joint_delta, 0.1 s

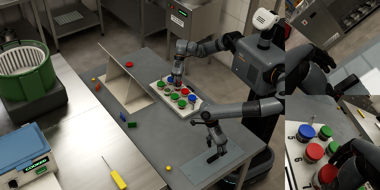R joints 6 46 4 141 66 -92 -1, 446 -221 87, 0 -1 -100, 70 71 0, 44, tips 18 16 124, 26 76 125, 6 77 125, -14 43 57. L joints 99 69 -102 89 -97 100 -47, 549 308 85, 1 0 -100, 14 -99 0, 50, tips 16 -13 123, 27 -80 125, 6 -80 125, -13 -40 66. Torso joints 581. Base. Camera 1240 1019 1349, -29 -67 -68, -90 43 -3

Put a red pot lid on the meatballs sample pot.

R492498497500494507495484t501510499i500495499m500494499r500500500 L500500500500500500500501t500500500i500500500m500500500r500500499 B500500500
